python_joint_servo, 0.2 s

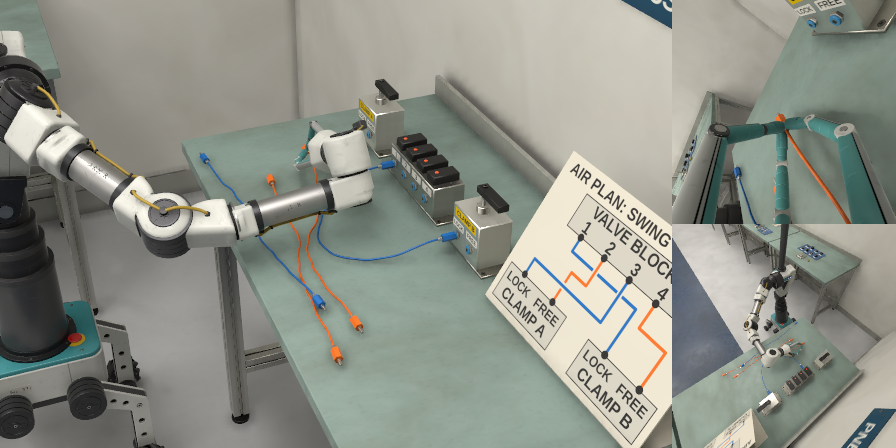R joints 63 54 -38 62 -55 93 -84, 645 -266 929, 5 89 -46, -2 -46 -89, 2, tips 0 -5 198, 8 2 199, -9 2 199. Torso joints 217. Base. Camera 63 -1983 1947, 29 78 -56, 93 -36 -1
arm.servo_j([1.106, 0.944, -0.669, 1.090, -0.966, 1.630, -1.459])
arm.gripper.move(0.002)
arm.move_thumb(0.000, -0.005, 0.198)
arm.move_index(0.008, 0.002, 0.199)
arm.move_middle(-0.009, 0.002, 0.199)
torso.move(0.217)
base.move(0.000, 0.000, 0.000)

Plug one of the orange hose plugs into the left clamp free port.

arm.servo_j([1.142, 1.017, -0.692, 1.254, -1.075, 1.521, -1.259])
arm.gripper.move(0.000)
arm.move_thumb(0.000, -0.004, 0.197)
arm.move_index(-0.001, -0.001, 0.196)
arm.move_middle(0.000, -0.002, 0.196)
